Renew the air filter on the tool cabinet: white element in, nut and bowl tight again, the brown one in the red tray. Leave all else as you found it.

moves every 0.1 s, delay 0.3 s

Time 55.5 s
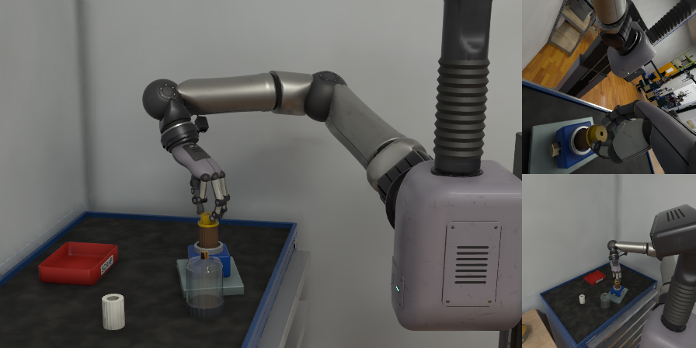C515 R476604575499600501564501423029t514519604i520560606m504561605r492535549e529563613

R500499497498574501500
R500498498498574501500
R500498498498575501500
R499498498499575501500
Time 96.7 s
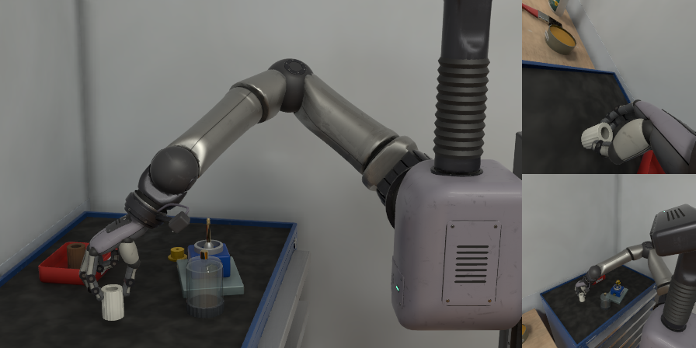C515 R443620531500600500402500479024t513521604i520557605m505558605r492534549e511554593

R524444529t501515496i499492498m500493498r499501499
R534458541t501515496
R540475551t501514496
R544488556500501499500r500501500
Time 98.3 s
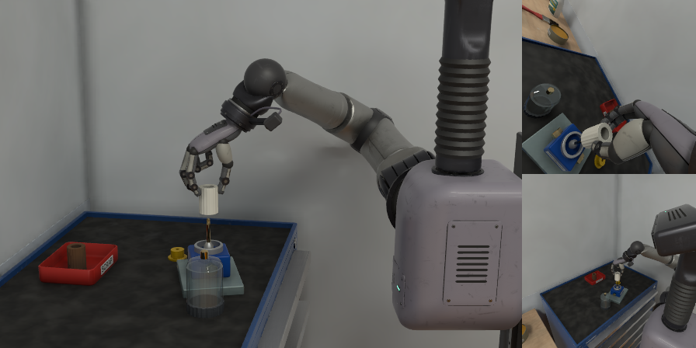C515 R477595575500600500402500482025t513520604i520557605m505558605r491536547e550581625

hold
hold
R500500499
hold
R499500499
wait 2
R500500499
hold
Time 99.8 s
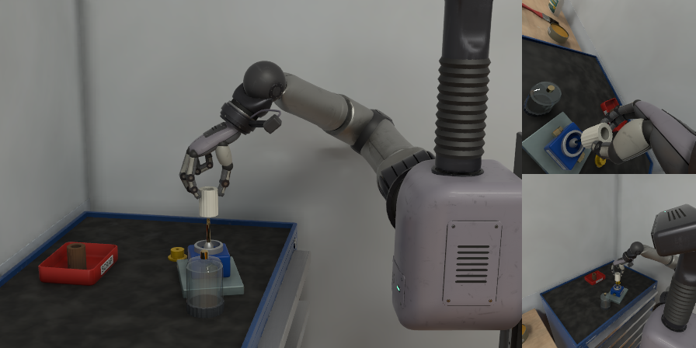C515 R476597575500600500402500482025t513520604i520557605m505558605r491536547e551583626

R500526499
R500521499
R500516499
R500512499
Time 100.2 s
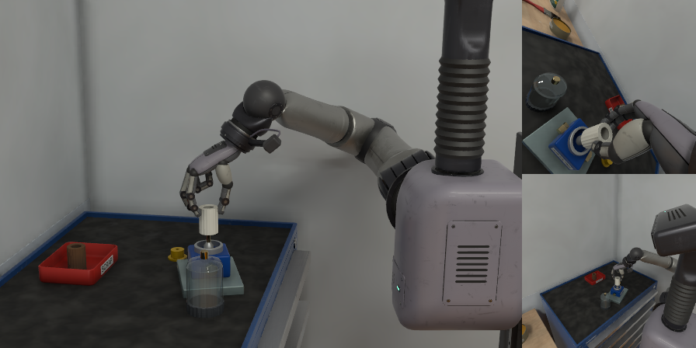C515 R476605575500600500402500482025t513520604i520557605m505558605r491536547e552586626

R500510499
R500507499
hold
hold
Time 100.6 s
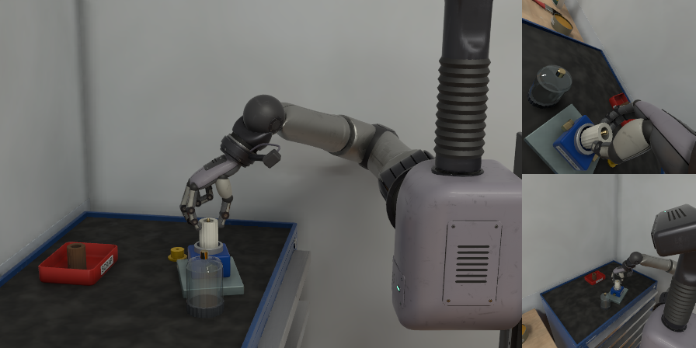C515 R476610575500600500402500482025t513520604i520557605m505558605r491536547e553589626

hold
Rt501511498i499495499m500495499
Rt500504500i500498500m500498500
Rt500499500i500501500m500501500
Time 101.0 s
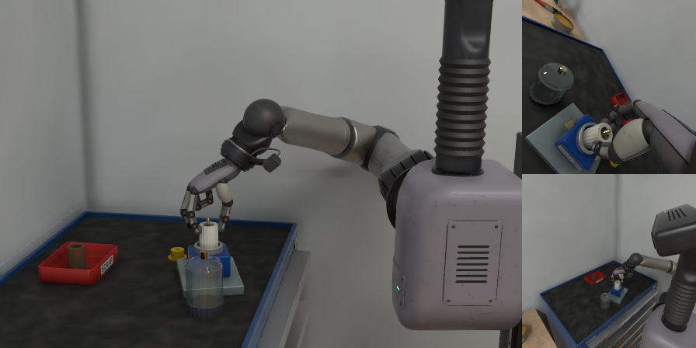C515 R476611575500600500402500482025t513520604i520557605m505558605r491536547e554590626

Rt500498500i500502500m500502500
Rt500497500i500503500m500503500
Rt500496500i500504500m500504500
Rt500494500i500507500m500507500r500499504
hold
Rr500499504
Rr500499504
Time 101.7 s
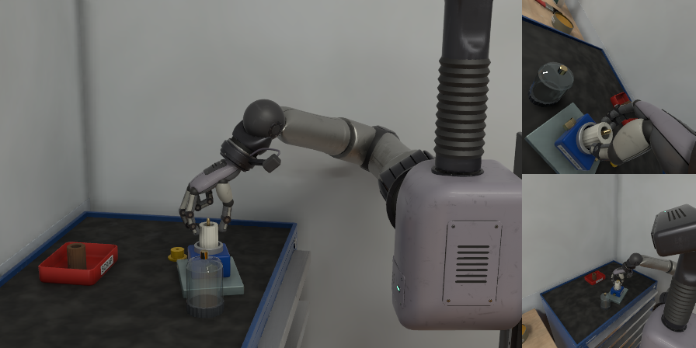C515 R476612575500600500402500482034t513516605i520562605m505562605r491536547e554590626

Rr500499504
R500499499
R500496499
R500484499500496500500r500500501
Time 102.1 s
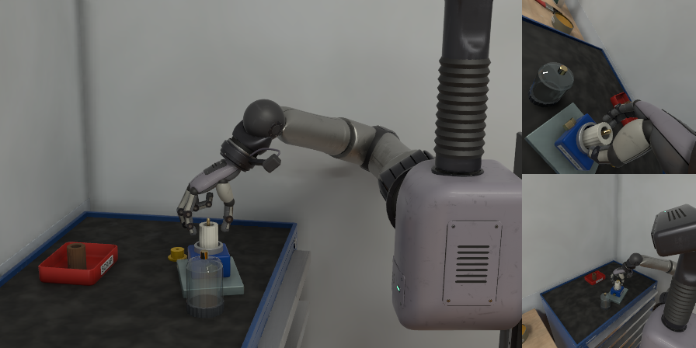C515 R476611575500600500402500482042t513512605i520567605m505567605r491535553e554590626

R499471501500492500500t500501500i499499500m500499500
R492466512500487501500t500506499i499497500m500497499
R484469526500485500500t500502500i500498500m500498500
R474480542500483500500t500505500i500497500m500497500
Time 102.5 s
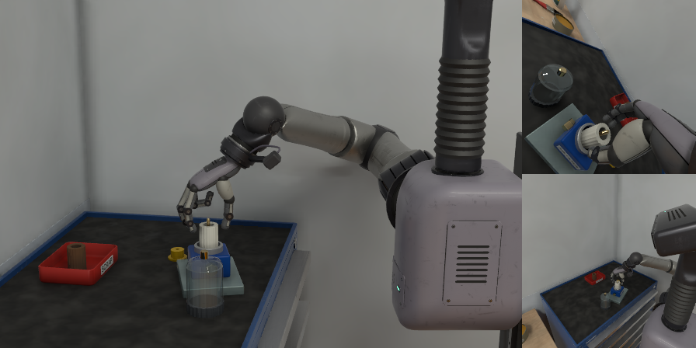C515 R476609575500600500402500480043t513512605i520567605m505567605r491534555e554590626

R468492553500483500500t500499500i501500500m501500500
R466507557500482500500i500501500
R468521554500481501500i500501500m500501500
R476539541501481501500
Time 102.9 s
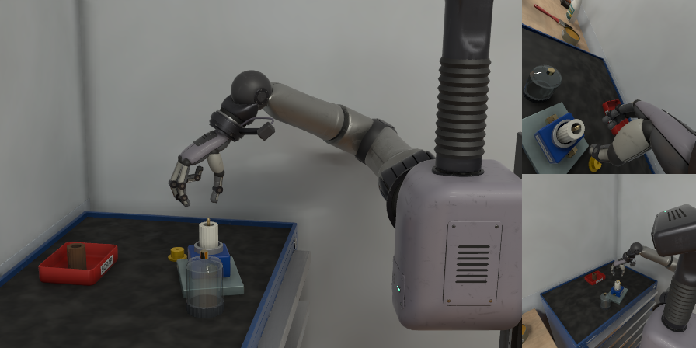C515 R470600586500600500407500462035t513516605i520564605m505564605r491534555e552586626

R485553526501482501500
R493557512501485501500
R498551505501488501500
R500535501501492500500
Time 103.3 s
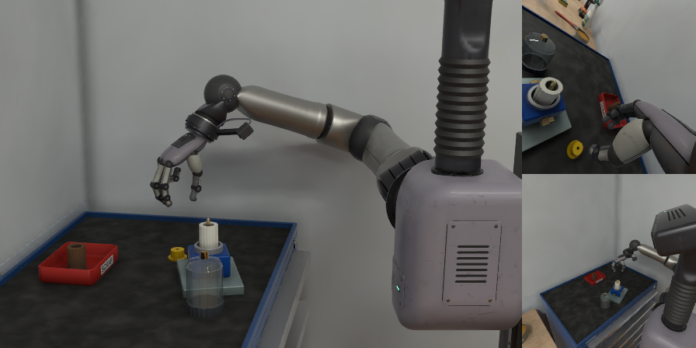C515 R462608600500600499416500446038t513514604i520565605m505565605r491534555e550585626

hold
R500507499500498500500
hold
hold
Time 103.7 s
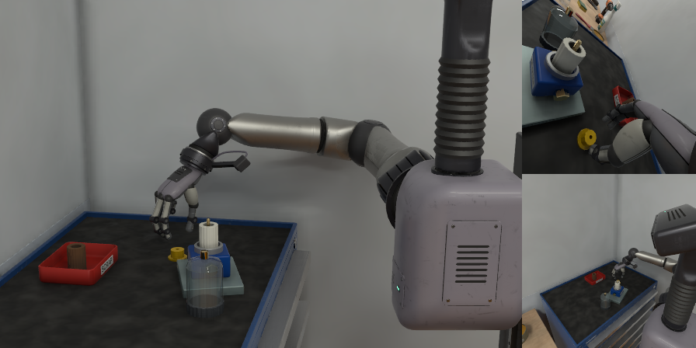C515 R460623602500600500424500436038t513514604i520565605m505565605r491534555e550587626

hold
R500506499t500501500
R499513498t500506500i500497500m500497500
R499519498t500501500i500499500m501500500
R499520498t500508499i500496499m500496499r500500499
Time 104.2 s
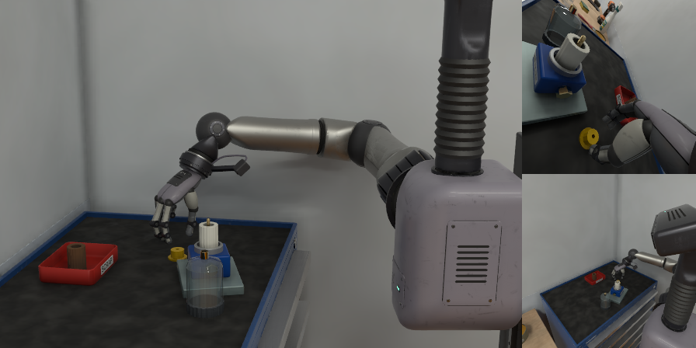C515 R460624602500600500424500435038t513514604i520565605m505565605r491534555e550587626

R500515499t500502500i500497500m500497500r500499500
Rt500509500i500489500m500489500
Rt501510498i499495499m500495499r500500499
Rt500501500i500498500m500498500r500500501
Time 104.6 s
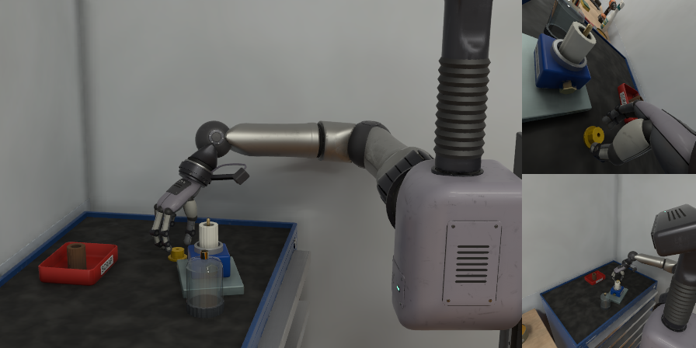C515 R460629602500600500424500435033t513518604i520563605m506563605r491534555e550588626

Rt500502500i500498500m500498500
Rt501515496i499489498m500490498r500500499
Rt503529488i498483495m499484494r500500497
Rt504534483i497482493m499483492
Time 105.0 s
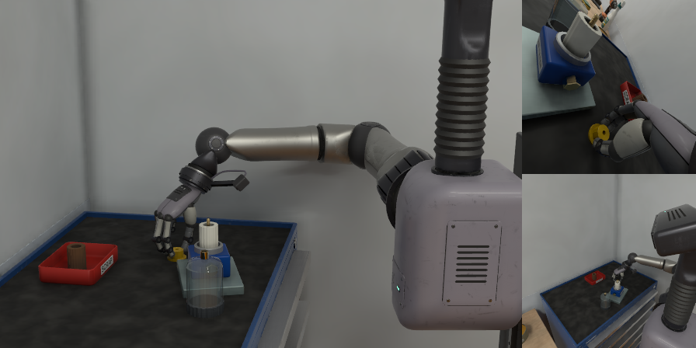C515 R460631602500600500424500435021t513524604i520557605m505557605r491534555e550588626

Rr500500498
Rt504533483i497481493m499483492r500500498
R500497499500498500500t503529486i498483494m500485493r500500498
R500483499500487500500t502524490i498486495m500487494r500500498
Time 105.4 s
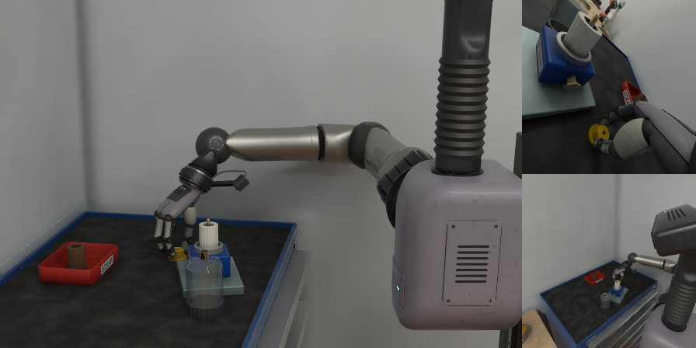C515 R460631602500600500424500435016t513526604i520554605m505554605r491534553e550588626

R500466499500474500500t501520492i498487496m501489495r500500498
R500447499501459500500t501518494i498488497m500490496r500501498
R501434497500448500500t501517494i499489496m501491496r500501498
R504429491500439500500t501516495i499490497m501492497r500501498
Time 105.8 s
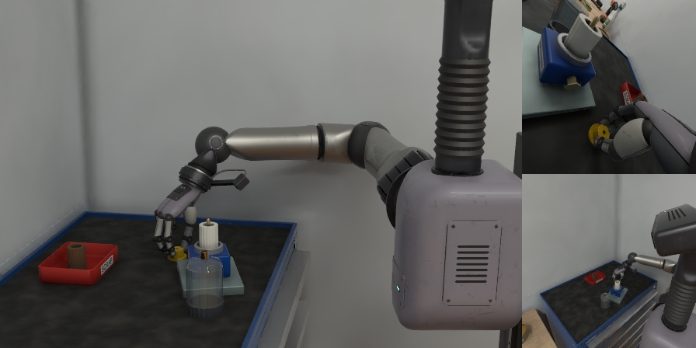C515 R460630602500600500426500433016t513526604i520555605m505554605r491534551e549587626

R509430482499433500500t501516495i499491497
R518445466499431500500t501515495m500493497r500501499e457467473
R527462452499430499500i498493498r500501499e468477477
R534479442500433499500t501514496r500501499e477485483
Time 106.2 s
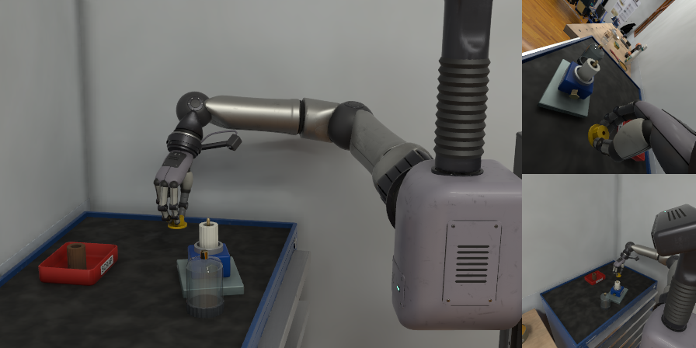C515 R461612602500600501467501406017t513525604i521554605m505554605r491535548e539576622

R537491439500435499500
R532502448501438499500m500494498
R525511461501442499500e482489483
R515512476500458499500e486490486
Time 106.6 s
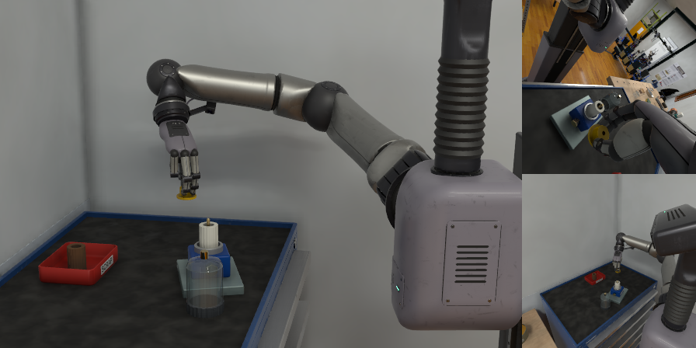C515 R467598590499600500539501408018t513524604i520554605m505554605r491536547e527567615

R508508488500475499500
hold
hold
hold
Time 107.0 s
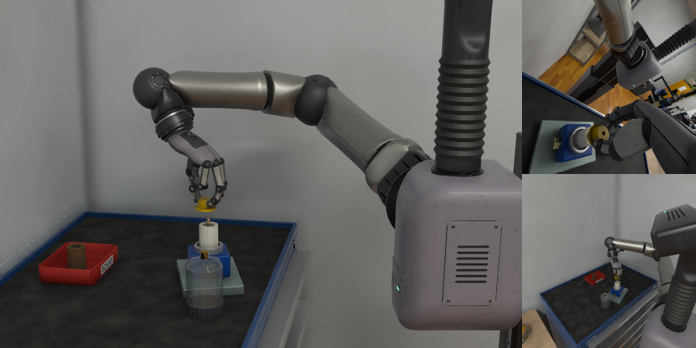C515 R475600576499600501586501448018t513524604i520554605m506554605r491536547e522563610

hold
R500502498500495500500
R500504499500490500500e497493494
R500506499500490500500e497492493
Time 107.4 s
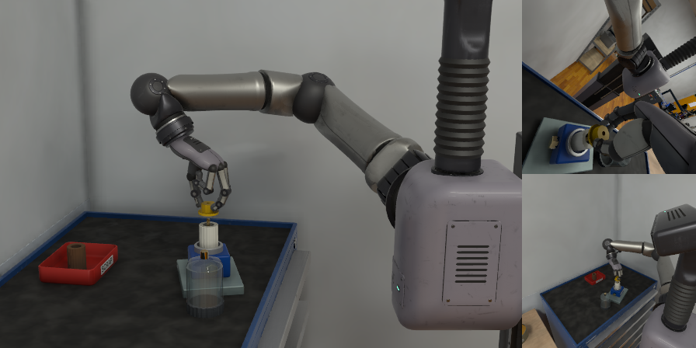C515 R476601575500600500590501457018t513524604i520554605m506554605r491536547e522562609

R500507499e499492495
R500509499e500495497
R501509500e500496498
hold
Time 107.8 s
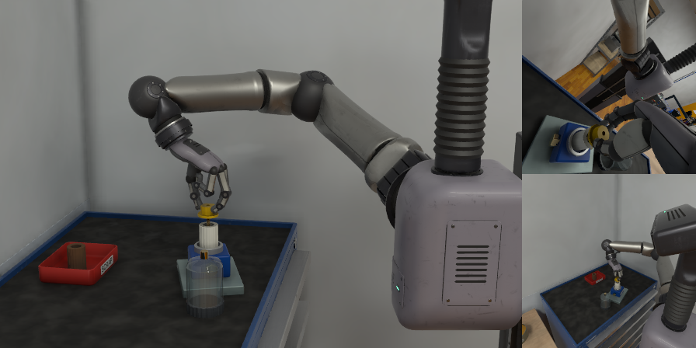C515 R476602575500600500593500464018t513524604i520554605m506554605r491536547e521561608

R501503499
hold
hold
R500501499500522500500
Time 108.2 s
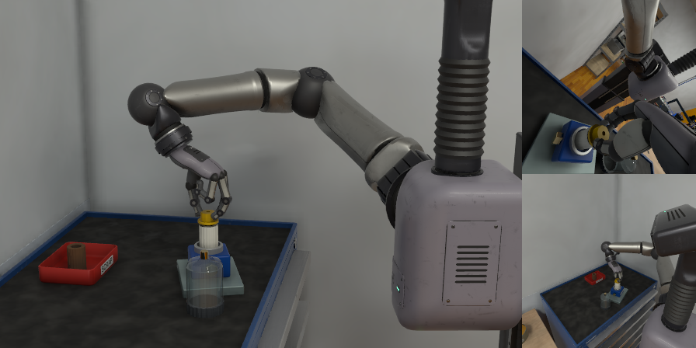C515 R476605575500600500594500466018t512524604i520554605m506554605r491536547e521559607

R500501499500545500500
R500501499500565500500
R501501499500573500500
R501501499499576500500
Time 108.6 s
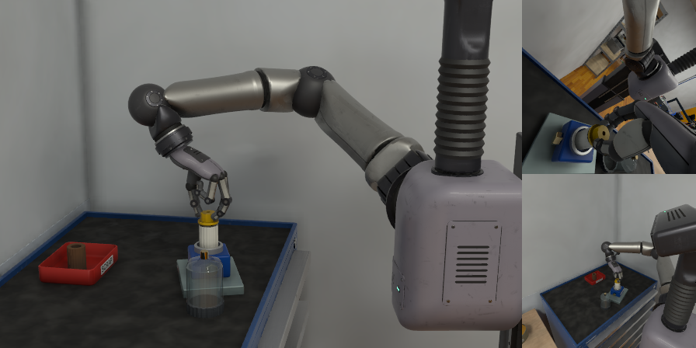C515 R476605575500600500593501462018t512524604i520554605m506554605r491536547e521559607

R500501499499577500500e553535534
R500501498498577500500e550551532
R500501497498577501500e544562527
R500501498498577501500t504514496m499493497
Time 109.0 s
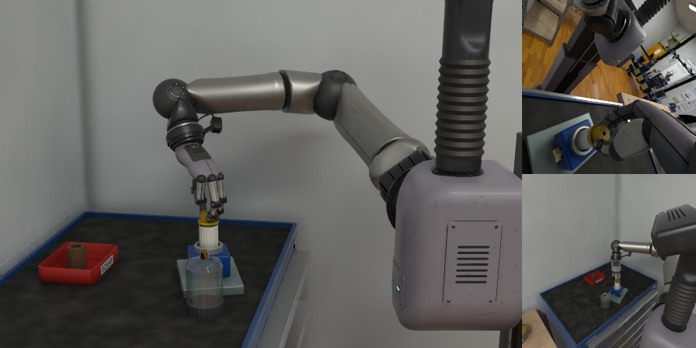C515 R476605575499600502545502411018t512524604i520554605m506555605r491536547e533563616

R499500498498577501500
R499500498499578501500
R499500498499578502500
R499500499499578502500
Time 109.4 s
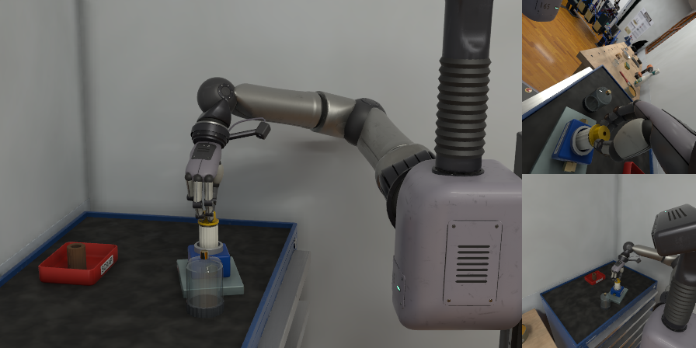C515 R476605575500600502465502406018t511524604i520554605m506555605r491536547e547579625

R500500499499577503500
R500500499499577503500e480466493
R500500499500577503500
R500500499500577502500
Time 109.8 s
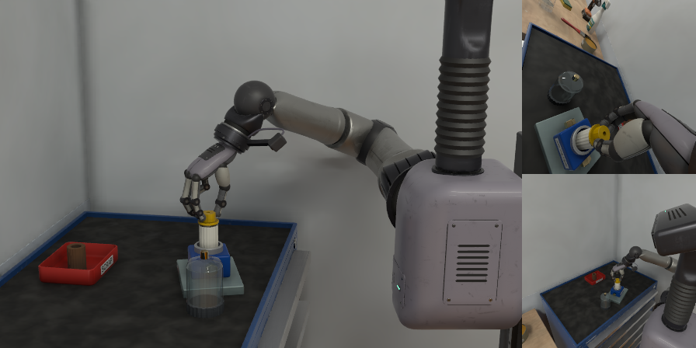C515 R476605575502600501407502462018t512524604i520554605m505554604r491536547e552587626

R499500499501577502500
R499500499501578502500
R500500499502578501500e458437452
R500500499502577501500e466435443
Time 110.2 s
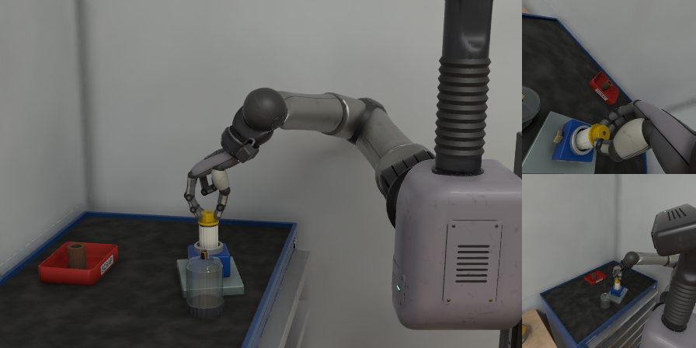C515 R476605575501600500409502542018t513524604i520555605m505554605r491536547e545574623

R500500499502577501500e474435435
R501499499502578501500e480439429
R501499500502578501500e484449426
R501499500502578501500e485460425
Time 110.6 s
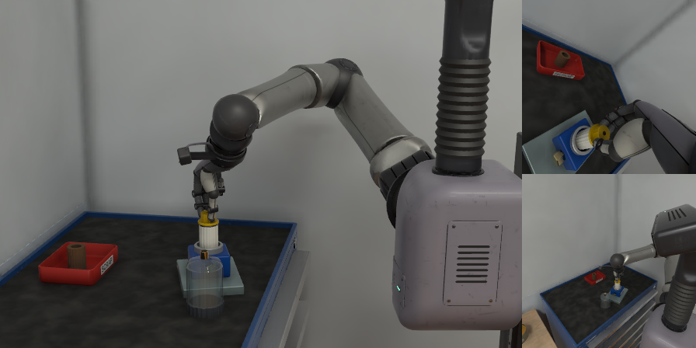C515 R476605575501600499470502595018t513524604i520554605m505554604r491536547e532554610

R500499500501574501500t501514496m500495499e485472430
R500498499501555502500
hold
hold
